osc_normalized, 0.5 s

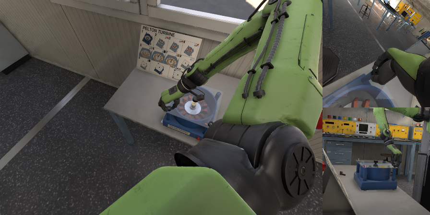R 371 -295 176, 1 -2 -100, 51 86 -2, 18, tips 15 31 124, 24 62 125, 6 64 125, -10 42 56. Base. Head -37 57. Camera 105 -43 748, 43 -33 -84, -61 -80 0

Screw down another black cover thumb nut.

[0.002, 0.005, -0.021, 0.013, -0.007, -0.546, 0.95, -0.002, 0.032, -0.014, 0.002, -0.014, -0.006, 0.000, -0.010, -0.003, 0.000, 0.006, -0.003, 0.000, 0.000, 0.000, 0.000, 0.000]
